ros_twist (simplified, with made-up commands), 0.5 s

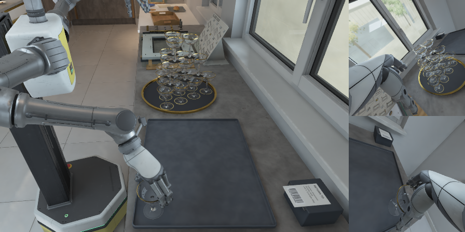R 338 -661 105, 0 1 -100, 52 -86 -1, 104, tips 9 -11 133, 24 112 135, 7 113 136, -11 113 131. L 517 346 385, 23 -21 -95, -71 63 -31, 104, tips 9 10 133, 25 -112 135, 6 -113 135, -11 -113 131. Base. Camera 249 -1123 704, 26 77 -58, 95 -32 0

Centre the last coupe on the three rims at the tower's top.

right_twist: {linear: {x: 0.001, y: 0.002, z: 0.010}, angular: {x: 0.00, y: 0.00, z: 0.00}}
right_gripper: {position: 0.094}
right_thumb: {thumb_x: 0.002, thumb_y: 0.015, thumb_z: 0.001}
right_index: {index_x: 0.000, index_y: -0.014, index_z: 0.001}
right_middle: {middle_x: 0.000, middle_y: -0.010, middle_z: 0.000}
right_ring: {ring_x: -0.002, ring_y: -0.009, ring_z: 0.000}
left_twist: {linear: {x: 0.000, y: 0.000, z: 0.000}, angular: {x: 0.00, y: 0.00, z: 0.00}}
left_gripper: {position: 0.104}
left_thumb: {thumb_x: 0.000, thumb_y: 0.000, thumb_z: 0.000}
left_index: {index_x: 0.000, index_y: 0.000, index_z: 0.000}
left_middle: {middle_x: 0.000, middle_y: 0.000, middle_z: 0.000}
left_ring: {ring_x: 0.000, ring_y: 0.000, ring_z: 0.000}
cmd_vel: {linear: {x: 0.000, y: 0.000}, angular: {z: 0.000}}
